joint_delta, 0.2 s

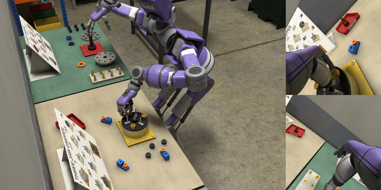R joints 133 49 -53 125 -94 113 -109, 421 -155 332, 0 0 -100, 100 0 0, 96, tips 15 -12 123, 21 106 124, 4 106 125, -13 107 122. L joints 144 74 -120 131 50 -76 66, 467 311 90, -3 25 -97, -99 -11 1, 10, tips 15 -29 124, 16 -65 125, 6 -44 66, -10 -41 58. Torso joints 362. Base. Camera 888 1447 1211, -32 -70 -64, -90 43 -2

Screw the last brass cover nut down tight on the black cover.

R500500500500499500499500 L504602510485575689152490t503481493i502519494m500500498r500500500 B500500500
